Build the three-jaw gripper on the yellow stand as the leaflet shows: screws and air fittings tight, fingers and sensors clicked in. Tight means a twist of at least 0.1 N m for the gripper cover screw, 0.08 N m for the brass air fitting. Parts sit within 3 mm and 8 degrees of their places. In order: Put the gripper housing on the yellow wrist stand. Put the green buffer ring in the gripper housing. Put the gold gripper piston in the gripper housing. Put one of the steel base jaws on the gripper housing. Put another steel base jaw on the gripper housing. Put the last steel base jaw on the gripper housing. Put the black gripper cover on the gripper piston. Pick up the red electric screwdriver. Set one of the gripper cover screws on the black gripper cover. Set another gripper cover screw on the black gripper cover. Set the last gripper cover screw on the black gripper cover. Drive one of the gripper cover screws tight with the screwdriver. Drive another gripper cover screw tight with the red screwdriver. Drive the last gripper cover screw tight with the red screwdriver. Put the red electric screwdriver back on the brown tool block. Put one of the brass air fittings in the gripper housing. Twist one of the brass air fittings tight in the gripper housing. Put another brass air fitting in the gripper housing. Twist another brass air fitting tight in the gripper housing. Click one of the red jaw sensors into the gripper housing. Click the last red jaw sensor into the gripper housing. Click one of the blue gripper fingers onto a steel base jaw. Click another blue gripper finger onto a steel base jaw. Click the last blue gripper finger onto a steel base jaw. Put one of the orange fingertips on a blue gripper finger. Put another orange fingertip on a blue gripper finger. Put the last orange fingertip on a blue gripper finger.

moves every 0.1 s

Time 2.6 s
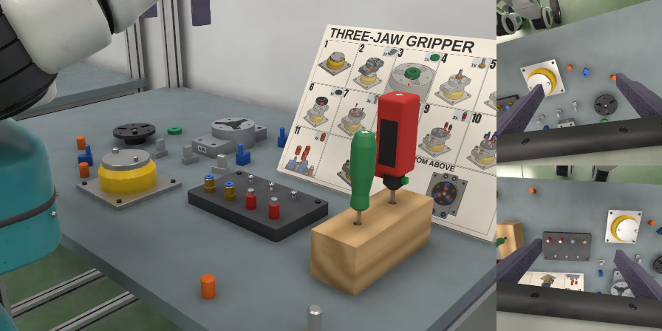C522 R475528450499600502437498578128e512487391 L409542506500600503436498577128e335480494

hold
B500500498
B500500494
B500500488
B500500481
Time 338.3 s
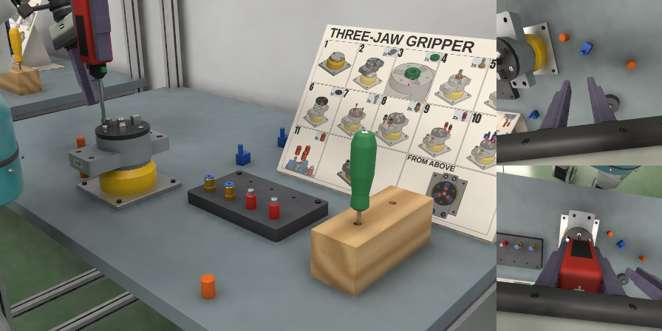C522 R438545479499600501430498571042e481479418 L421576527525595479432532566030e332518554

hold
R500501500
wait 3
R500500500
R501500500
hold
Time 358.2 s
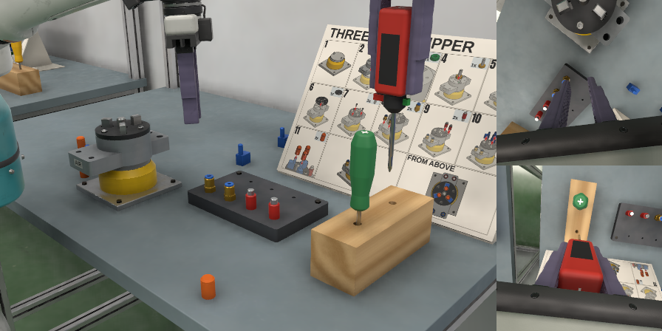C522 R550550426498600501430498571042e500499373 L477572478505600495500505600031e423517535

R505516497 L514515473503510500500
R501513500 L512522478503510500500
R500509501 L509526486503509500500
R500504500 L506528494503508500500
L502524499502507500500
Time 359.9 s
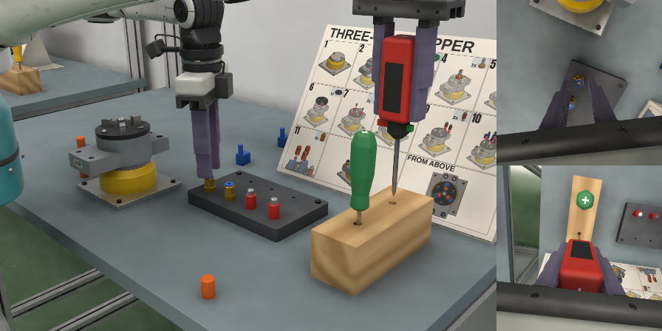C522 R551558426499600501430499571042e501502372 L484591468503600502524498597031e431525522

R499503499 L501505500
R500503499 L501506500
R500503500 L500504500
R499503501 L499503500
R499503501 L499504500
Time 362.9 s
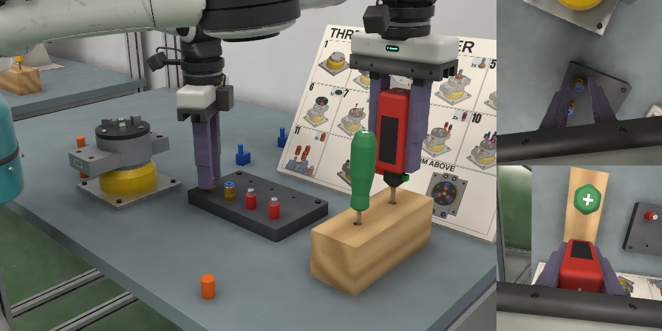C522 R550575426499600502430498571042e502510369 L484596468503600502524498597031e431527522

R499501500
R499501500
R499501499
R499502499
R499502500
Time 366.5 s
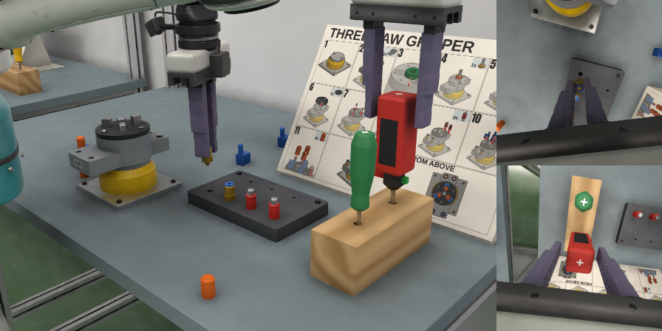C522 R550558426499600501430498571064e501504370 L483581467503600501539498592016e431520522

R497473500 L486474498501513501500
R492472503e497485504 L479478496500512501500
R487476507e497485503 L472484494500512501500e494490510
R481486511 L470489494500512500500
R475495513500500500467 L470493493500513500500
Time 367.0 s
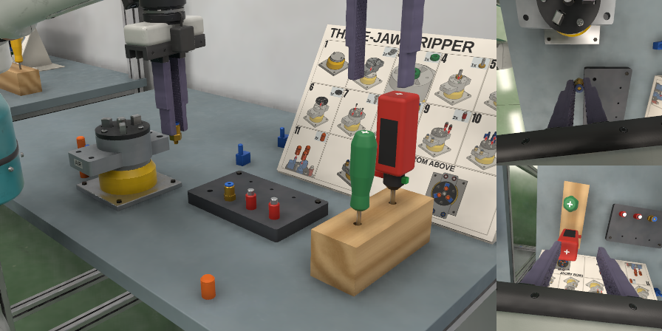C522 R543547430499600501430499571064e500498371 L469572465504600501560497580016e429515527

R474502513 L469496493500513501500
R474503514500499501500 L468498493500512501500
R473504515500498501500 L468498495500512501500
R473505516500497501500 L467498497500512501500
R473506516500496500500 L467497501500512501500
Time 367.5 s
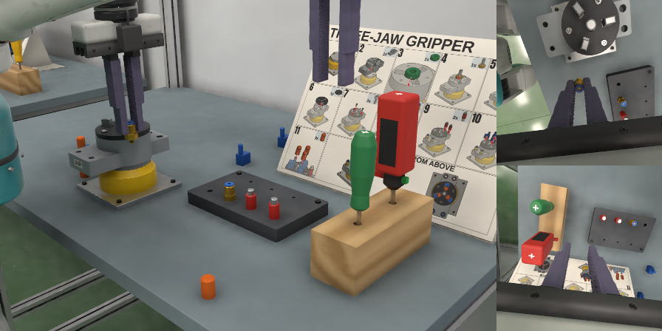C522 R529549438499600501427499569031e500499371 L452570462504600500577497564016e425515531

R473507516500496500500 L467496505500512501500
R472506515500496501500e500498504 L469496510500513501500
R472505514500496501500 L471498514500513501500
R472505514500496501500 L472500517500512501500
R472508515500496501500 L472502518500512501500
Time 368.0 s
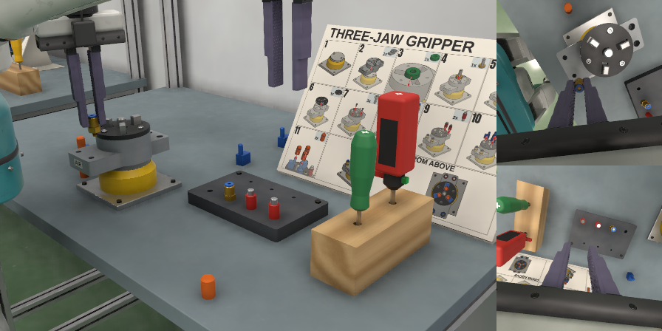C522 R514552446499600501422499563031e500499374 L436569470503600499590497544016e417516540

R474511514500496500500 L474504517501512501500
R476514512500496500500 L477506515501511500500
R479518510501496501500 L484510510500509500500
R482521510501496501500 L492514505500507501500
R485525508500496500500 L497512502500505501500
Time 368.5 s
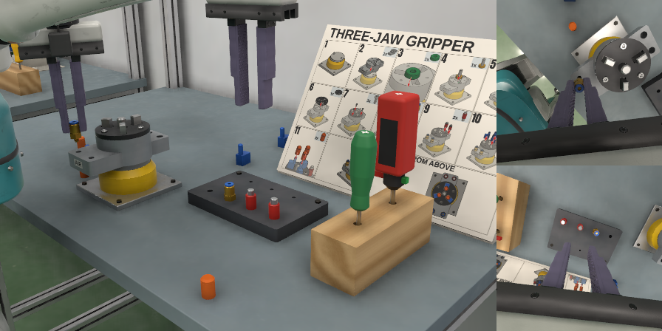C522 R502561453499600501418498557031e501502378 L427574475502600499596498528016e409520547

R485527507500496500500e501508506 L500508501
R485527506500496500500 L500504500500501500500e500499499
R486527506500496500500
R487529507500496501500
R489530508500496501500 L500500500
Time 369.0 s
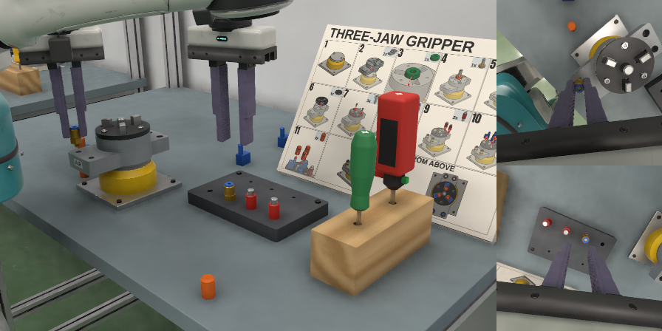C522 R494577457498600500414498550031e502508382 L427576475502600499597498526016e408520547

R491527506501496500500
R493524503501497500500
R496522501500497500500
R498520501500497500500
R499516500500498500500
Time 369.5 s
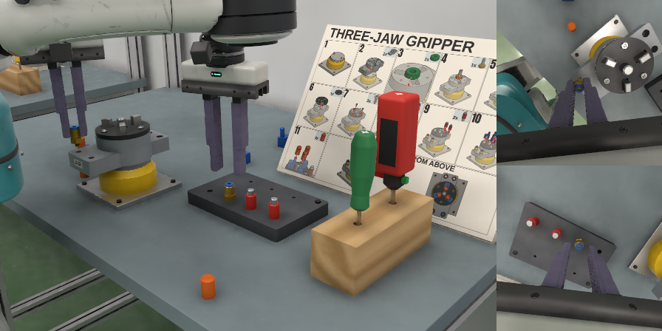C522 R492589458498600501411498545031e503514384 L427576475502600499597498526016e408520547

R499512500
R499509500500499500500
R500505500
hold
hold
R500500500 L500501500
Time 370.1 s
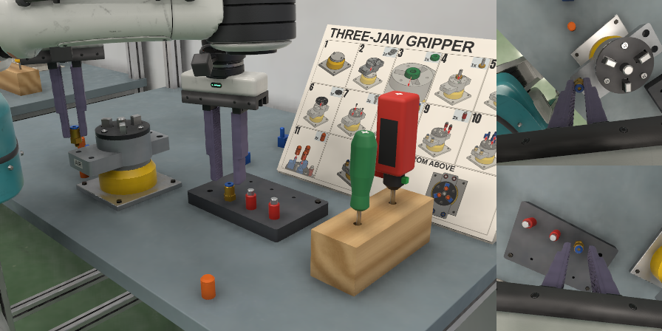C522 R492593458498600500410498544031e503516385 L427576475502600499597498526016e408520547

L501503500
L501504500
L500503499
L500503499
L501503499
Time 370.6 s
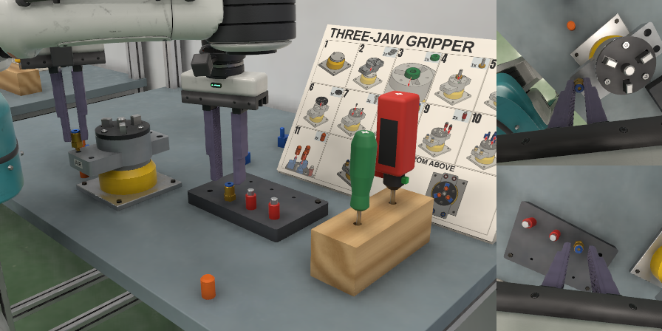C522 R492593458498600500410498544031e503516385 L427578475502600499597498526016e409521547

hold
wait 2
L499500500
L499501501
hold
hold
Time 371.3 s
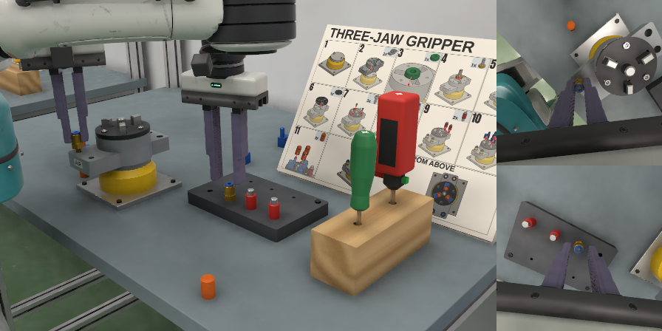C522 R492593458498600500410498544031e503516385 L427578475502600499597498526016e408522547

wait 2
L500500501
L500501501
hold
L500502500
hold
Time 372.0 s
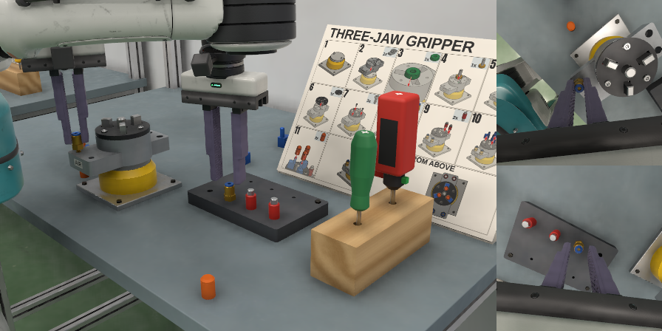C522 R492593458498600500410498544031e503516385 L427579475502600499597498526016e408522547

L500501500
L500501499
L500502499
hold
L500500500
hold
hold
hold
hold
hold
L500500500500500500504
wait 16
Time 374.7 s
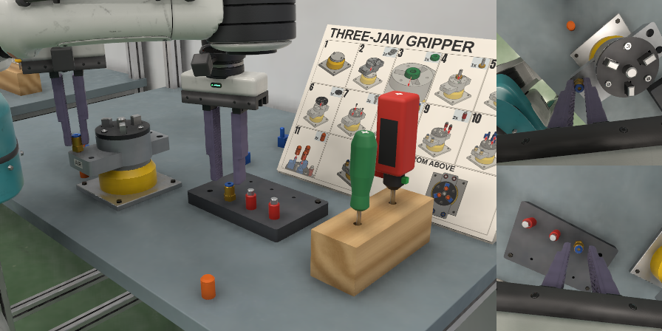C522 R492593458498600500410498544031e503516385 L427579475502600499597498526016e408523547

L500500500500504499500
L500500500500510499500
L500500500500514500500
L500500500500515500500
L500500500500515500500
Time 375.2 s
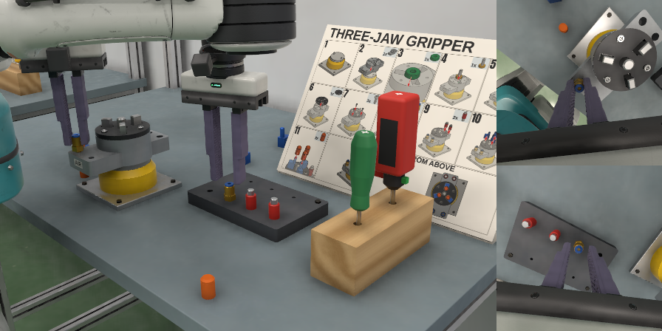C522 R492593458498600500410498544031e503516385 L427579475503600499600497508016e408523547

L500500500500515500500
L500500500500515500500
L500500500500515500500
L500500500500515500500
L500500500500515500500
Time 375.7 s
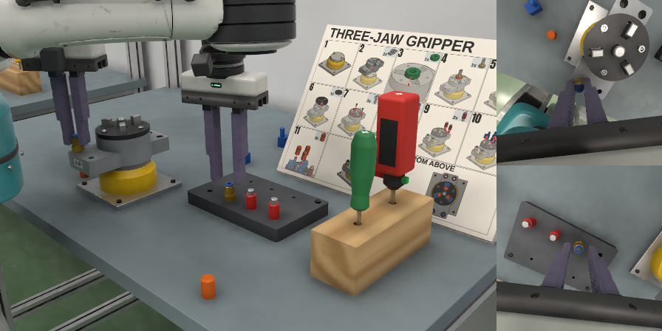C522 R492593458498600500410498544031e503516385 L427579475502600498598498479016e408523547

L500500500500515500500
L500500500500515500500
L500500500500515500500
L500500500500515500500
L500500500500516500500
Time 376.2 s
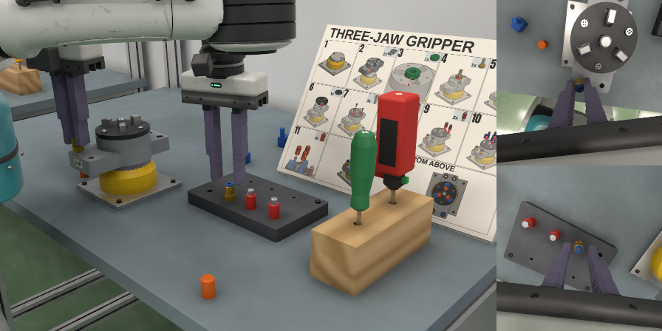C522 R492593458498600500410498544031e503516385 L427579474501600497588498452016e408523547

L500500500501516500500
L499500500501515500500
L499500500500515500500
L499500500500511500500
L499500500500505500500
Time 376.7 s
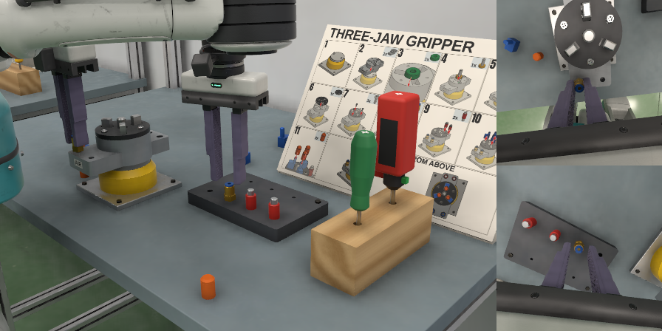C522 R492593458498600500410498544031e503516385 L427579474501600498572498430016e408523547

hold
hold
L499500500500503501500
L499500500500515501500
L499500500500527500500
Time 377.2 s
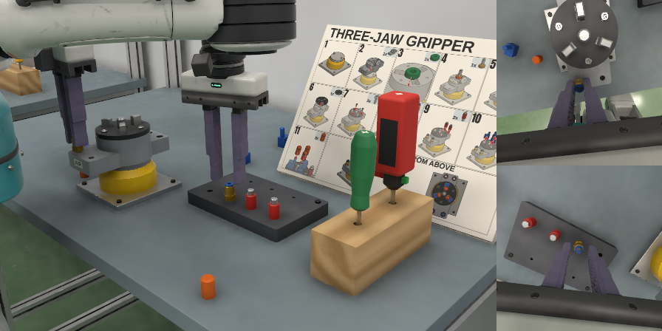C522 R492593458498600500410498544031e503516385 L427579474500600498564498423016e408523547

L499500500500533500500
L499500500500534500500
L499500500500535500500
L499500500500535501500
L499500500500535501500
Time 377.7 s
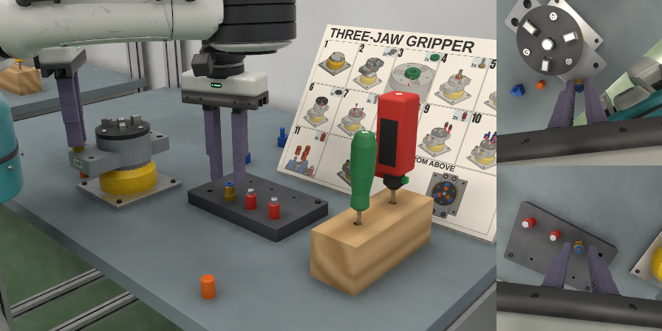C522 R492593458498600500410498544031e503516385 L426579474499600498505498400016e408524547

L499500500501534500500
L499500500501534500500
L499500500500535500500
L499500500500535501500
L499500500500532501500
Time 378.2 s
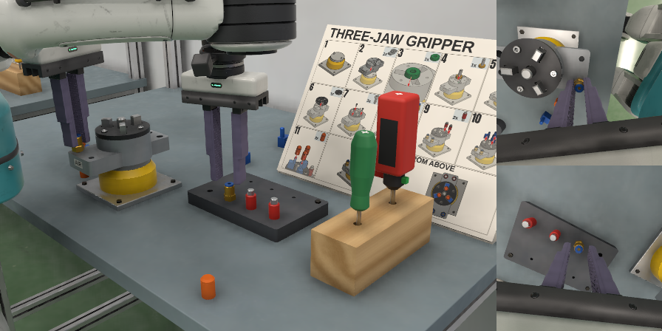C522 R492593458498600500410498544031e503516385 L426579474498600500443499418016e408524547

L499500500500520500500
hold
hold
L500500500500500500515
L500500500500500500510
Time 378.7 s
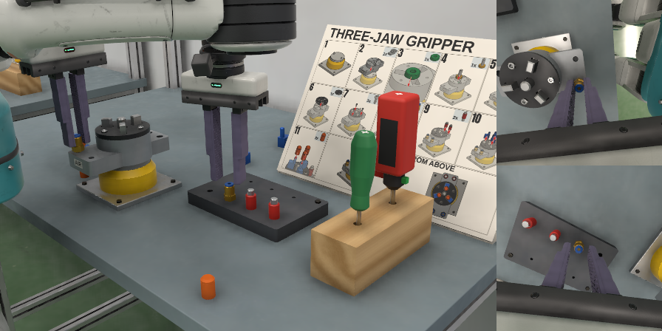C522 R492593458498600500410498544031e503516385 L426579474498600500429499430016e408524547

hold
hold
hold
hold
hold
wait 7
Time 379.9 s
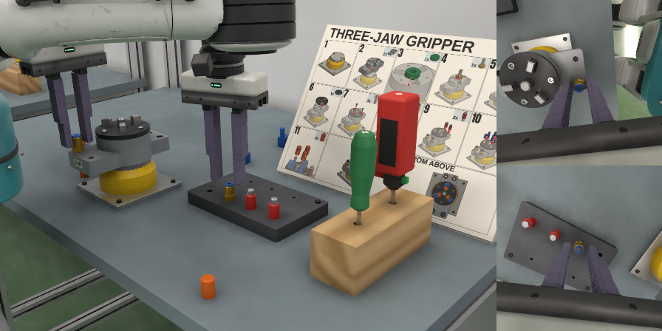C522 R492593458498600500410498544031e503516385 L426579474498600500429499429026e408524547

L500500500500493500500
L500500500500481500500
L500500500500472500500
L500500500500469500500
L500500500500469500500
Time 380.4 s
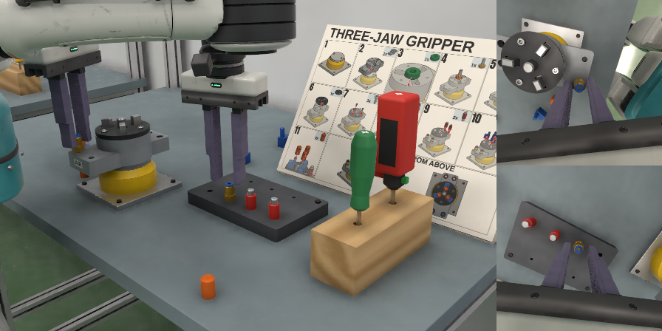C522 R492593458498600500410498544031e503516385 L426579474499600499465499406026e408524547

L499500500500470500500
L499500500500470500500
L500500500500469500500
L501500501500469500500
L500500501500470500500
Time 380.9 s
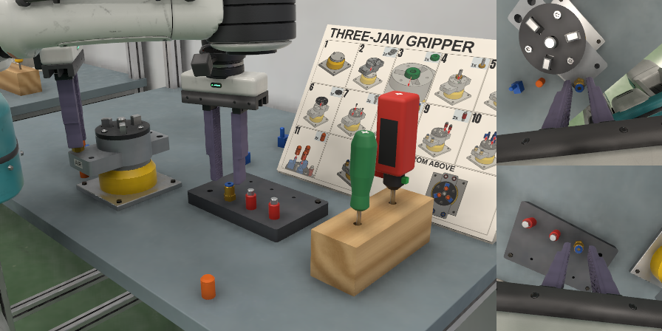C522 R492593458498600500410498544031e503516385 L427579474499600498522499402026e408524547

L500500500500470499500
L500500499500469499500
L500500500500469500500
L500500500500470500500
L500500500500470500500
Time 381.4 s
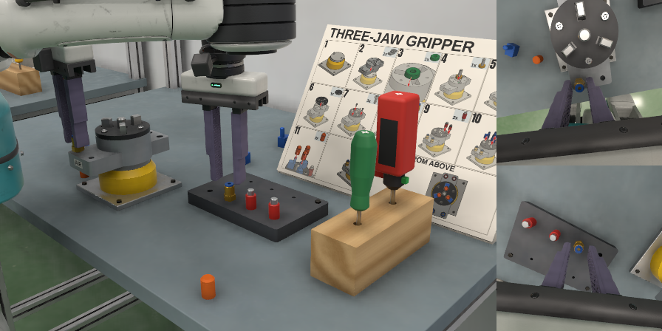C522 R492593458498600500410498544031e503516385 L427579474501600499572498430026e409525547

L500500500500469500500
L500500500499469500500
L500500500499470500500
L500500500500470500500
L500500500500469500500
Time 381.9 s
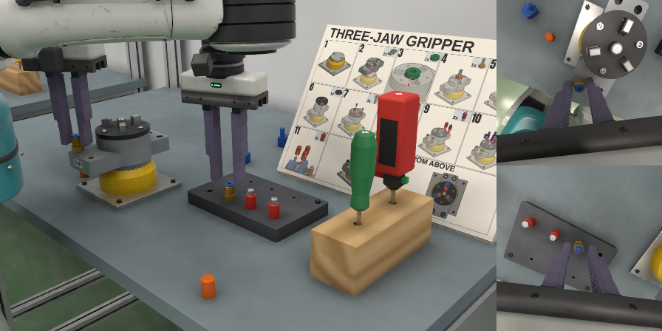C522 R492593458498600500410498544031e503516385 L427579475502600499598498481026e408525547

L500500500500469500500
L500500500500470500500
L500500500500470500500
L500500500500469500500
L500500500500469500500
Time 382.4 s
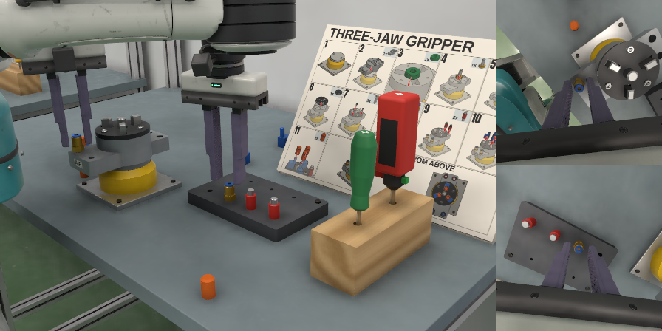C522 R492593458498600500410498544031e503516385 L427579475503600500592498539026e409525547

L500500500500470500500
L500500500500470500500
L500500499500476500500
L500500499500488500500
hold
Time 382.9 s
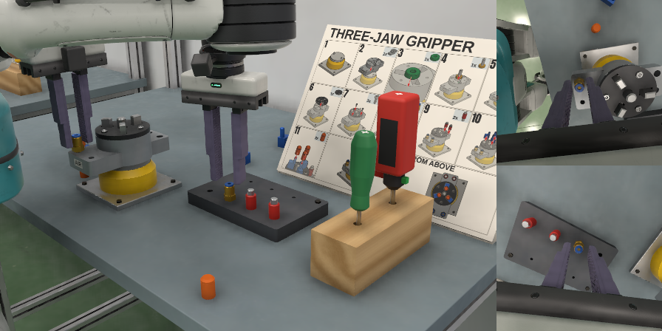C522 R492593458498600500410498544031e503516385 L427579475503600501570498571026e409525546

hold
hold
hold
L500500501
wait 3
L500500500500500500493
hold
hold
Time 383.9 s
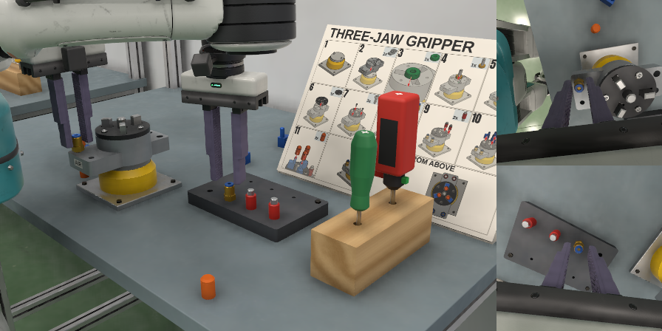C522 R492593458498600500410498544031e503516385 L427579476503600501571498571026e409525547

L500500500500500500504
L500500500500500500493
hold
hold
L500500500500500500504
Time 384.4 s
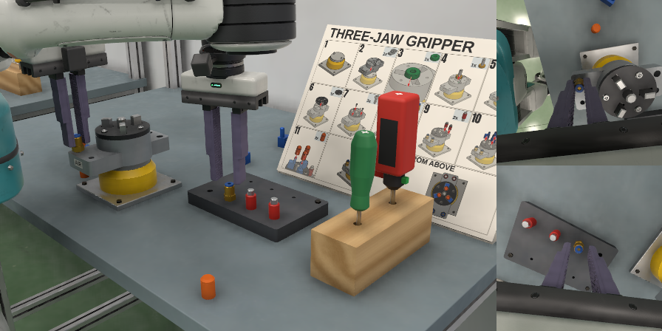C522 R492593458498600500410498544031e503516385 L427579476502600501571498571016e409525547

L500500500500500500504
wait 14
L500500500500509500500
L500500500500525500500
L500500500500536500500
L500500500500539500500
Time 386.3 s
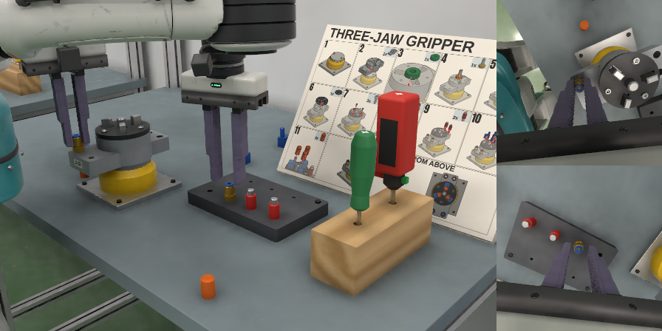C522 R492593458498600500410498544031e503516385 L427580475502600500589498545016e409525547

L500500500500539500500
L500500500500540500500
L500500500500540500500
L500500500500539500500
L500500500501539500500
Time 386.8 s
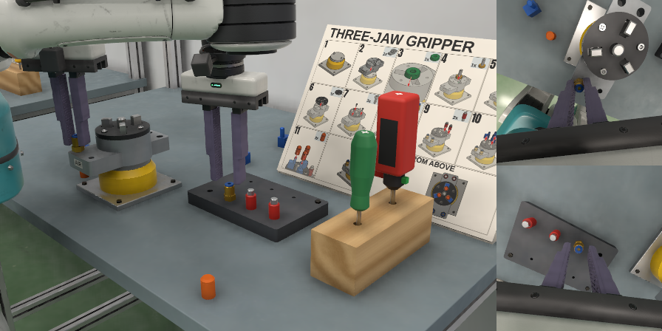C522 R492593458498600500410498544031e503516385 L427580475502600498596498472016e408526547

L500500500501540500500
L500500500500540500500
L500500500500539500500
L500500500500539500500
L500500500500540500500
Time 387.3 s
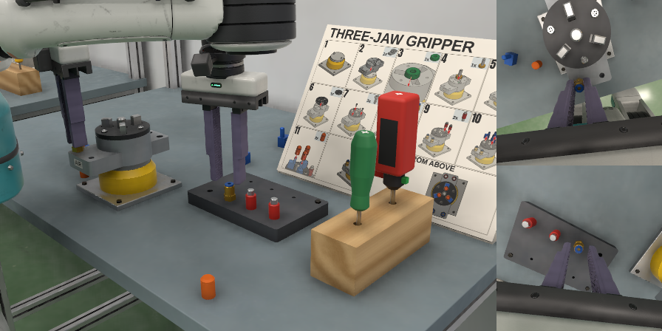C522 R492593458498600500410498544031e503516385 L427580474501600498551498414016e408526547

L500500500500540500500
L500500500500539500500
L499500500501539500500
L499500500501539500500
L500500500500540501500
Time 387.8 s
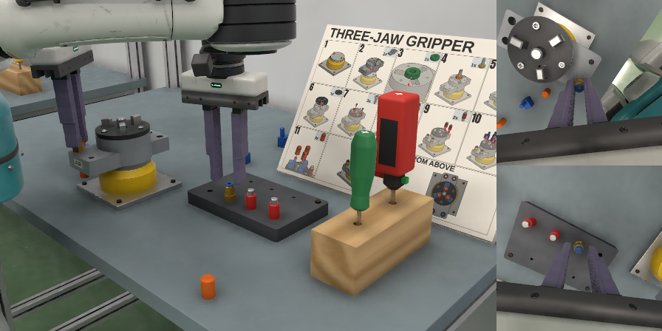C522 R492593458498600500410498544031e503516385 L426580474500600499480499402016e408526547

L500500500500540501500
L500500500500539500500
L500500500500530500500
L500500500500515500500
hold
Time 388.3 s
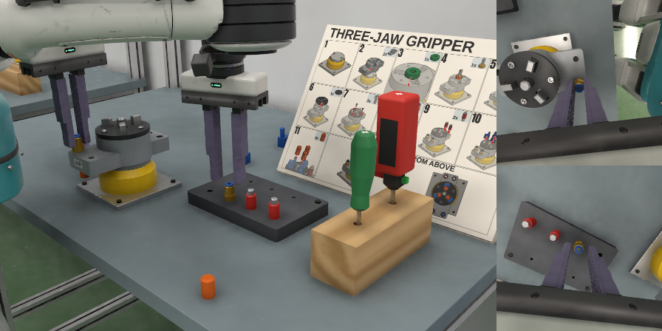C522 R492593458498600500410498544031e503516385 L426580474498600500429498429016e408526547

hold
L500500500500500500515
L500500500500500500510
hold
hold
hold
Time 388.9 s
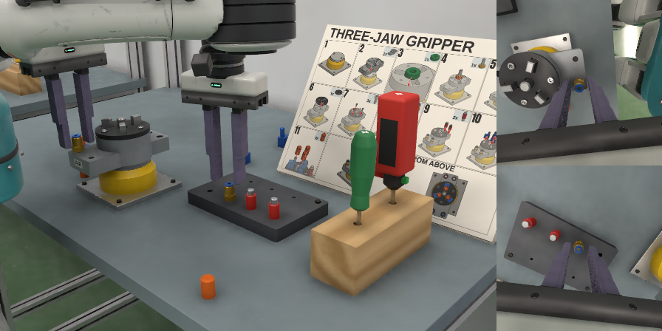C522 R492593458498600500410498544031e503516385 L426580474498600500429498430026e408526547

hold
hold
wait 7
L500500500500493500500
L500500500500481500500
L500500500500472500500
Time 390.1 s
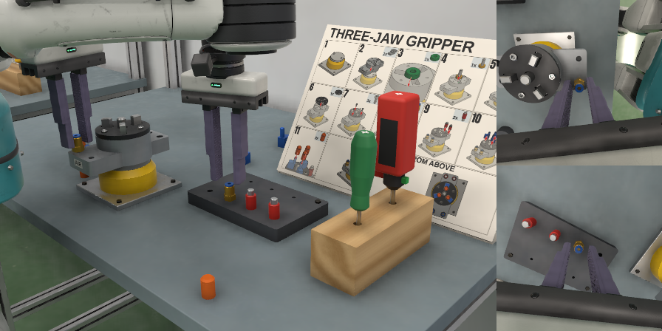C522 R492593458498600500410498544031e503516385 L426580474498600499443498418026e408526547

L500500500500470500500
L500500500500470500500
L500500500500469500500
L500500500500469500500
L500500500500469500500
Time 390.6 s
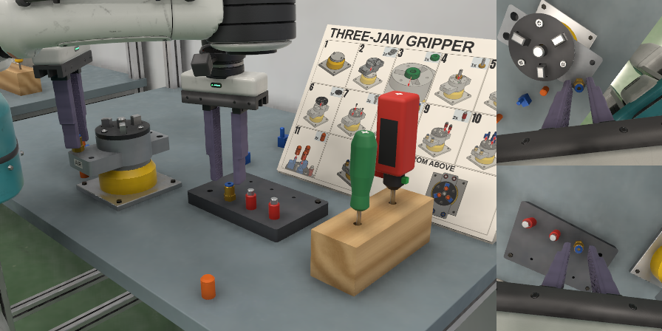C522 R492593458498600500410498544031e503516385 L426580474499600498498498400026e408526547

L500500501500470500500
L500500501500470500500
L500500500500469499500
L500500499500469499500
L500500500500470500500
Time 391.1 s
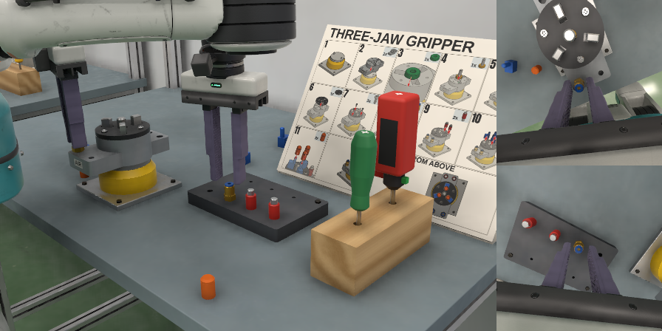C522 R492593458498600500410498544031e503516385 L427580474501600498553498416026e408526547

L500500500500470501500
L500500500500469500500
L500500500500469500500
L499500500500470500500
L499500500500470500500
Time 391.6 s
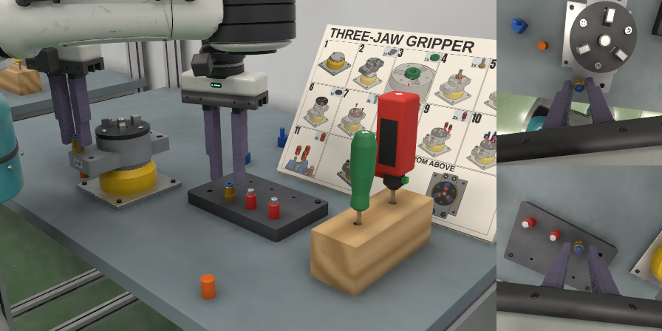C522 R492593458498600500410498544031e503516385 L427580474502600499591498459026e409527546

L500500500500469500500
L500500500500469500500
L500500500500470500500
L500500500500470500500
L500500500500469500500
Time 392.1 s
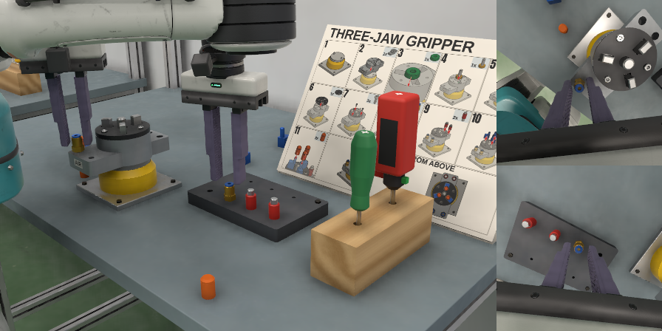C522 R492593458498600500410498544031e503516385 L427580475502600500599498516026e409527546

L500500500500469500500
L500500500500470500500
L500500500500470499500
L500500500500469499500
L500500500499476500500
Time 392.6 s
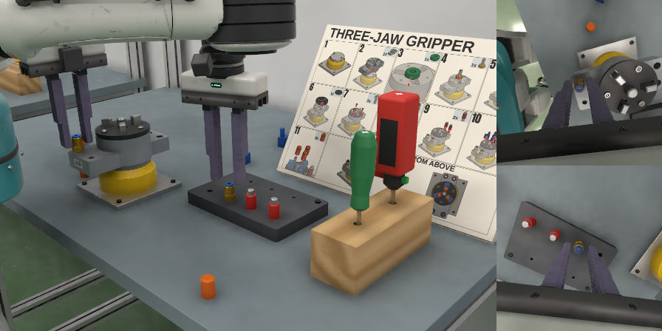C522 R492593458498600500410498544031e503516385 L427580476503600501575497567026e409527546

L501500500499489500500
hold
L500500500
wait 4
L500500500500500500493
hold
hold
L500500500500500500504
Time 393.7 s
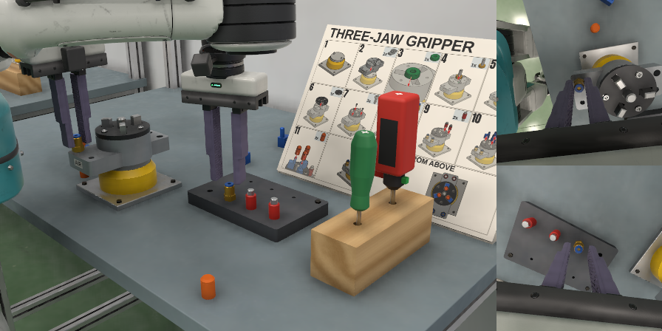C522 R492593458498600500410498544031e503516385 L427580476503600501571497570019e408527546

L500500500500500500493
hold
hold
L500500500500500500504
L500500500501500500504
hold
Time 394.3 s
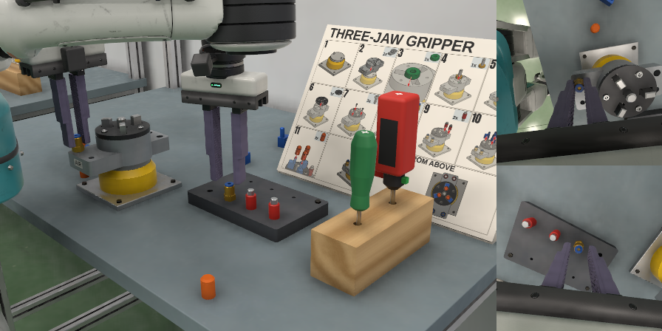C522 R492593458498600500410498544031e503516385 L427580476503600501571497570016e409527546

hold
hold
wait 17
L500500500500509500500
L500500500500525500500
L500500500500535500500
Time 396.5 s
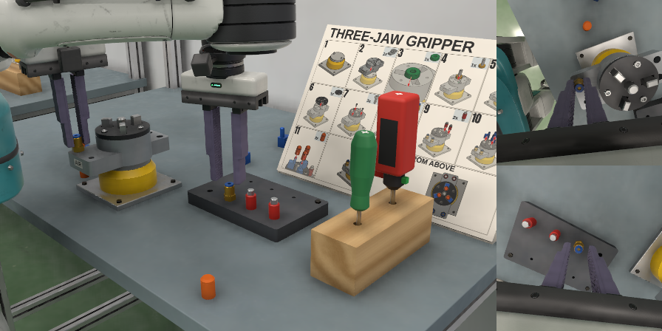C522 R492593458498600500410498544031e503516385 L427580475503600501586497551016e409527546

L500500500500539500500
L500500500500540500500
L500500500500539501500
L500500500500539501500
L500500500500540500500
